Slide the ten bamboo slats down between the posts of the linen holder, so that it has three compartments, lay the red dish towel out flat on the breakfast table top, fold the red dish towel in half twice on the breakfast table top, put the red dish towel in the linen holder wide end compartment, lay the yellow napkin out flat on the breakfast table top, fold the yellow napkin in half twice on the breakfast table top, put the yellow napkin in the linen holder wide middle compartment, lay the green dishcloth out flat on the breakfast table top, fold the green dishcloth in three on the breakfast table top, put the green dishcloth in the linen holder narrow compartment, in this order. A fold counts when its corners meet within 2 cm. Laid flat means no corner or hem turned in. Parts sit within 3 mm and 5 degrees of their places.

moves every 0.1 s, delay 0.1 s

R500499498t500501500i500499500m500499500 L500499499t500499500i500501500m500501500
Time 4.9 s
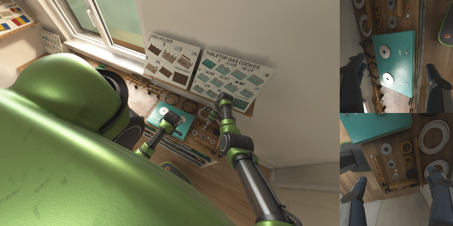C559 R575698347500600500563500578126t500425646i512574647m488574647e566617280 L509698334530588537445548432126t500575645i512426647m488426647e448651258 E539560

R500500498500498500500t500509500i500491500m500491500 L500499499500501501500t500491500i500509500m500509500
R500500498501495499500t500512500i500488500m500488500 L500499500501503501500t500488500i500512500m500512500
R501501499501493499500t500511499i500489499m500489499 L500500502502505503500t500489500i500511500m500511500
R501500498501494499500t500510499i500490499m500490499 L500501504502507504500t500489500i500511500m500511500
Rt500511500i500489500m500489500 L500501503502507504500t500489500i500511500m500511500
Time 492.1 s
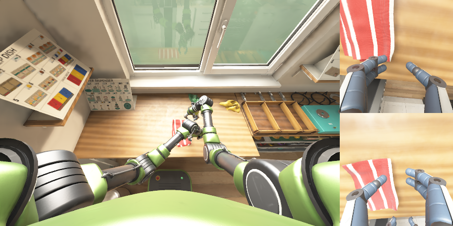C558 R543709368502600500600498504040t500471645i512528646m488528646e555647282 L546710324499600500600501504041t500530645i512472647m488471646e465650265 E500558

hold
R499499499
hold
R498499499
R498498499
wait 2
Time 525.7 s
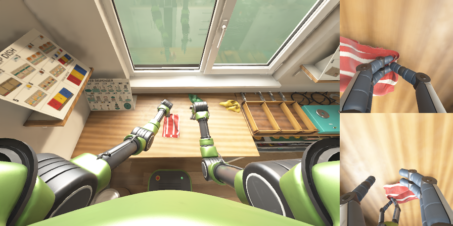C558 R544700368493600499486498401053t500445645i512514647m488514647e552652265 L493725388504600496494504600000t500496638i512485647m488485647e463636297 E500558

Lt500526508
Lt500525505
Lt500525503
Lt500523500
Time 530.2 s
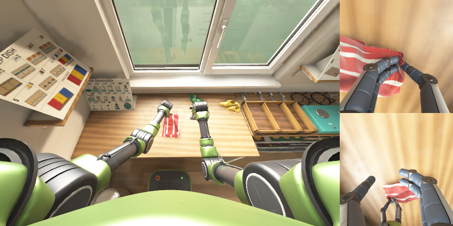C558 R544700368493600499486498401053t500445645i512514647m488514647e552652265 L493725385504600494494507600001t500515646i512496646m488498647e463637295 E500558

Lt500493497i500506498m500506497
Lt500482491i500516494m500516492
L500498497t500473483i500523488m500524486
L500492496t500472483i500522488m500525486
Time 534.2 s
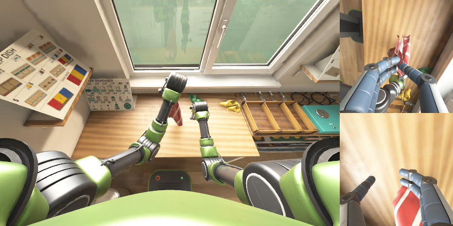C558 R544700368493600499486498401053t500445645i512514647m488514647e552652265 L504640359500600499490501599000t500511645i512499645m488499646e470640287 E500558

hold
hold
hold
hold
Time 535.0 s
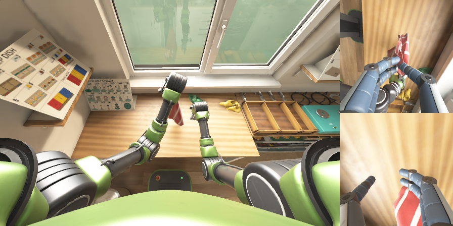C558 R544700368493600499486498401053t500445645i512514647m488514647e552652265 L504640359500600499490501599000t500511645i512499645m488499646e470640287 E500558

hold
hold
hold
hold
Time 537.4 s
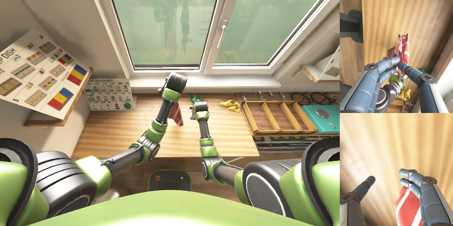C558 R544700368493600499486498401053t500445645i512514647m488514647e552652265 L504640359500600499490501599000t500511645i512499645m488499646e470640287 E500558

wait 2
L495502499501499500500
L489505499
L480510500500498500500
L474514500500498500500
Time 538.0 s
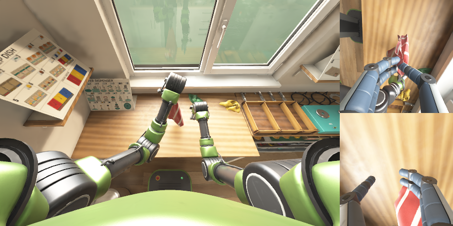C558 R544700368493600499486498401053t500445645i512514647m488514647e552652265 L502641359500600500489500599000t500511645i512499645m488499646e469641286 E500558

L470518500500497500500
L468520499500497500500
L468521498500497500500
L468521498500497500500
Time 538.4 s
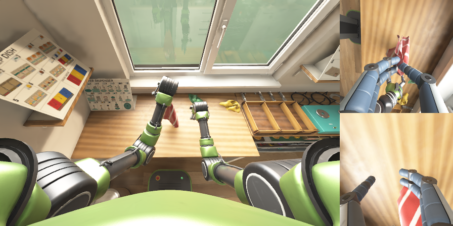C558 R544700368493600499486498401053t500445645i512514647m488514647e552652265 L495646360500600500487500599000t500511645i512499645m488499646e464644283 E500558

L469522498
L470524500500497500500
L471526500500497500500
L470526501500497500500
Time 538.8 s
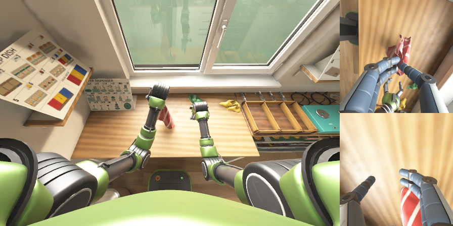C558 R545700368493600499486498401053t500445645i512514647m488514647e552652265 L484654360501600499484501599000t500511645i512499645m488499646e458647278 E500558

L470527500500497500500
L470526499500497500500
L470526499500497500500
L471526500500497501500
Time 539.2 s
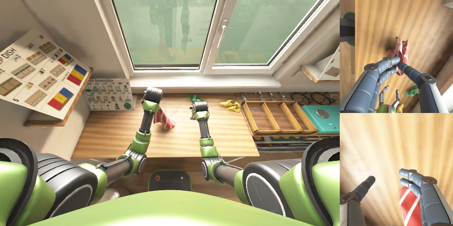C558 R545700368493600499486498401053t500445645i512514647m488514647e552652265 L475662360501600499480501598000t500511645i512499645m488500646e454649273 E500558

L472526501500497501500
L472526502500497500500
L471527502
L471527503500497500500
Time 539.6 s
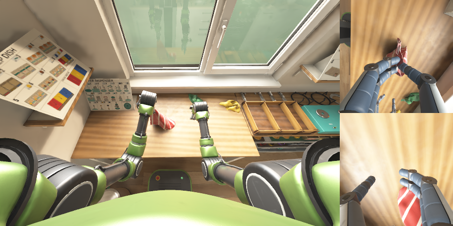C558 R545700368493600499486498401053t500445645i512514647m488514647e552652265 L466671361500600499477501597000t500511645i512499645m488500646e450651269 E500558

L471527502
L473527502500497500500
L474528501500497500500
L475530501500497500500
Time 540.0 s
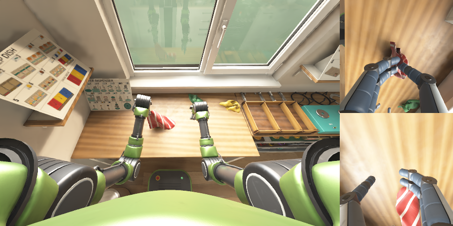C558 R545700368493600499486498401053t500445645i512514647m488514647e552652265 L457680362501600498474502597000t500511645i512499645m488500646e447652266 E500558

L475530501500497500500
L475530502500497500500
L475529502
L476529502501497500500
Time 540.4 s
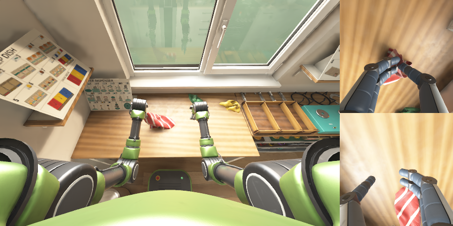C558 R545700368493600499486498401053t500445645i512514647m488514647e552652265 L449689363501600498471502596000t500511645i512499645m488500646e445653263 E500558

L476530502
L476531502501497501500
L476531502500497501500
L475530502
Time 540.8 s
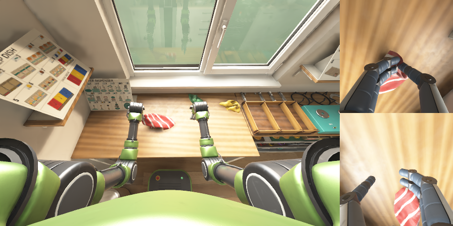C558 R545700368493600499486498401053t500445645i512514647m488514647e552652265 L441699363501600498469502595000t500511645i512499645m488500646e444653262 E500558

L474528503500498500500
L472526502
L471525501501499500500
L471525500
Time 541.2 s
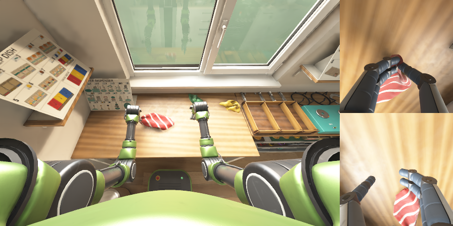C558 R545700368493600499486498401053t500445645i512514647m488514647e552652265 L433708365501600498467502594000t500511645i512499645m488500646e443653263 E500558

L475522501
L481517501
L488510501
hold
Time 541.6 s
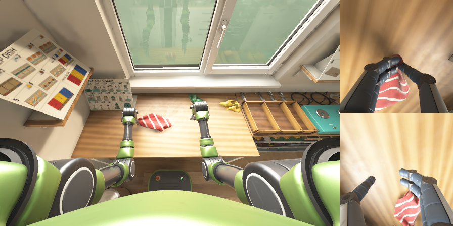C558 R545700368493600499486498401053t500445645i512514647m488514647e552652265 L425715365501600498466502594000t500511645i512499645m488500646e441653264 E500558

hold
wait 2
L503495501
L506489503500501500500
L512480507500502500500
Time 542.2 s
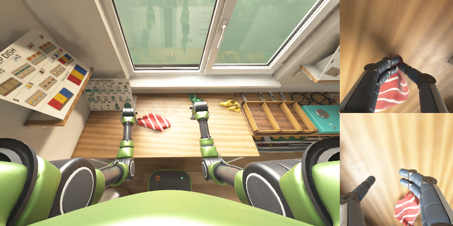C558 R545700368493600499486498401053t500445645i512514647m488514647e552652265 L424716365501600498466502594000t500511645i512499645m488500646e441652264 E500558

L517473508500503500500
L520468510500503500500
L522466511500503500500
L522467511500503500500
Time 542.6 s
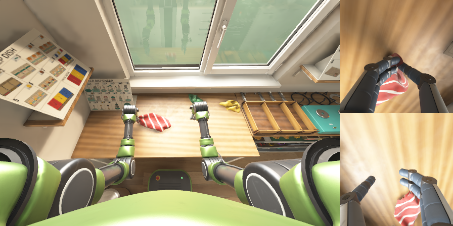C558 R545700368493600499486498401053t500445645i512514647m488514647e552652265 L429709368501600498469502595000t500511645i512499645m488500646e442652266 E500558

L522468511500504500500
L522467511500504500500
L522466511499504500500
L522468511499504499500
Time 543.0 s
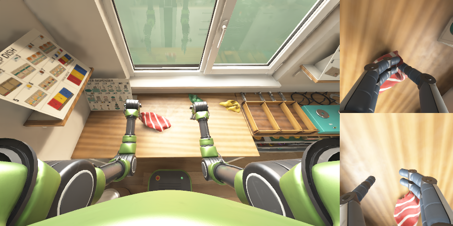C558 R545700368493600499486498401053t500445645i512514647m488514647e552652265 L436699372500600499472501596000t500511645i512499645m488500646e443651269 E500558

L524469512499505499500
L526471513499506499500
L528472514499506500500
L530473514499506500500
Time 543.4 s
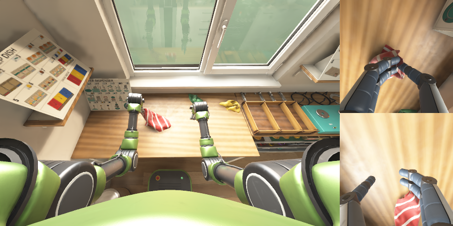C558 R545700368493600499486498401053t500445645i512514647m488514647e552652265 L443689376501600498477503597000t500511645i512499645m488500646e444649275 E500558

L531473513499506500500
L532473512499507499500
L532473511499507499500
L531472511499507499500
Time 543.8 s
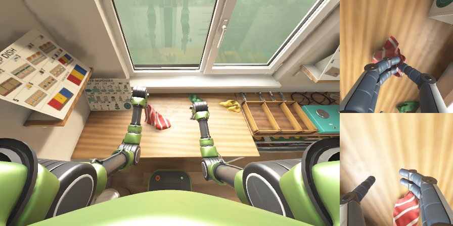C558 R545700368493600499486498401053t500445645i512514647m488514647e552652265 L451682380500600497483503598000t500511645i512499645m488500646e447647281 E500558

L531472512499506500500
L530471512499506500500
L531472512499506500500
L530472512499506500500
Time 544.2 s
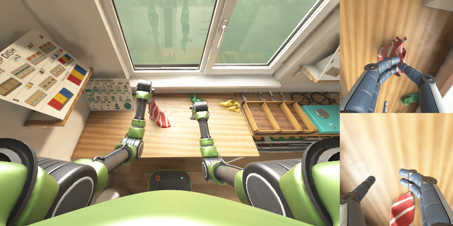C558 R545700368493600499486498401053t500445645i512514647m488514647e552652265 L462672384500600495491505599000t500511645i512499645m488500646e450643288 E500558

L529472512499507499500
L528472512499507499500
L527473511499506499500
L524477510499505500500
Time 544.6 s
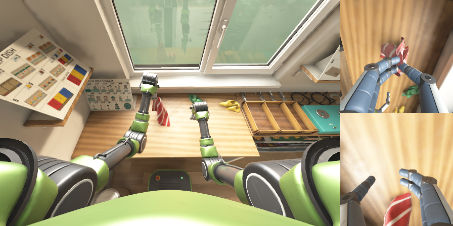C558 R545700368493600499486498401053t500445645i512514647m488514647e552652265 L471664388500600494498506600000t500511645i512499645m488500646e454639295 E500558

L519481508499504500500
L513488504
hold
L502497500
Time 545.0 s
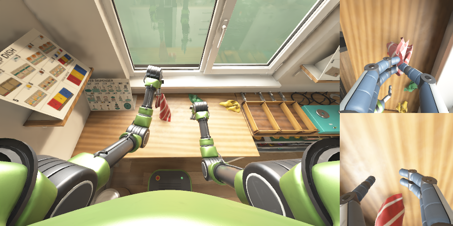C558 R544700368493600499486498401053t500445645i512514647m488514647e552652265 L478657391500600493503507600000t500511645i512499645m488500646e458634301 E500558

hold
hold
hold
hold
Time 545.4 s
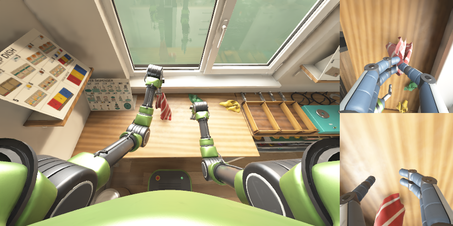C558 R545700368493600499486498401053t500445645i512514647m488514647e552652265 L479657391500600492504508600000t500511645i512499645m488500646e458634301 E500558

hold
hold
hold
hold
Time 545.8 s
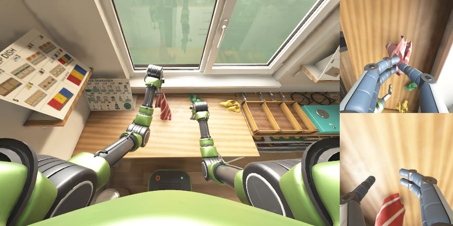C558 R545700368493600499486498401053t500445645i512514647m488514647e552652265 L479657392500600492504508600000t500511645i512499645m488500646e458634301 E500558

hold
hold
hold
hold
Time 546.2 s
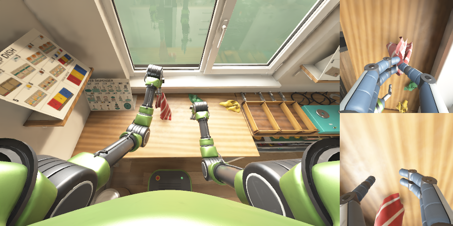C558 R545700368493600499486498401053t500445645i512514647m488514647e552652265 L479657392500600493504507600000t500511645i512499645m488500646e458634301 E500558

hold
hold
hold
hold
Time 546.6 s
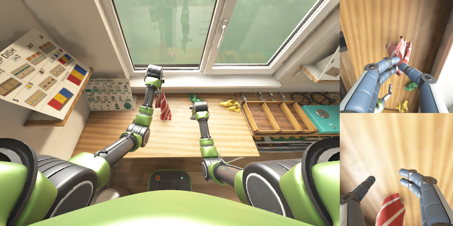C558 R545700368493600499486498401053t500445645i512514647m488514647e552652265 L479657391500600492504507600000t500511645i512499645m488500646e458634301 E500558

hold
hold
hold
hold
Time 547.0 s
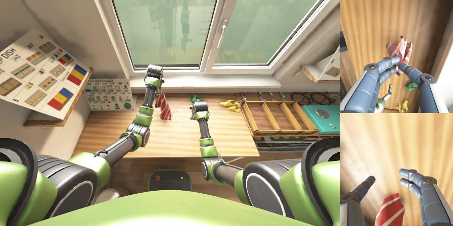C558 R545700368493600499486498401053t500445645i512514647m488514647e552652265 L479657391500600492504507600000t500511645i512499645m488500646e458634301 E500558

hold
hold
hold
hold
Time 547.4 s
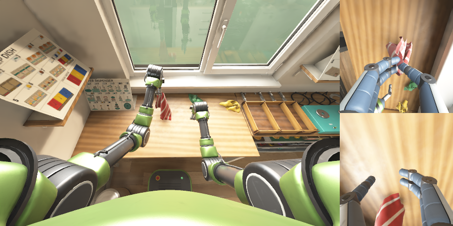C558 R545700368493600499486498401053t500445645i512514647m488514647e552652265 L479657391500600493504507600000t500511645i512499645m488500646e458634301 E500558

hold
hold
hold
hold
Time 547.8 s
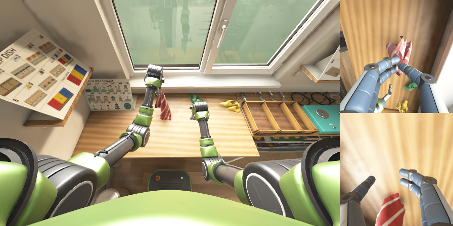C558 R545700368493600499486498401053t500445645i512514647m488514647e552652265 L479657392500600493504507600000t500511645i512499645m488500646e458634301 E500558

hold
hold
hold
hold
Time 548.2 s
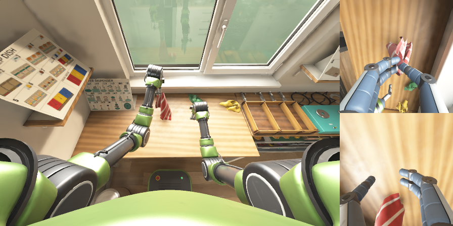C558 R545700368493600499486498401053t500445645i512514647m488514647e552652265 L479657391500600492504507600000t500511645i512499645m488500646e458634301 E500558

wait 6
L499504494501500500500
L498509489501499500500
L496515480501498500500
L495519474501497500500
L494523470502497500500
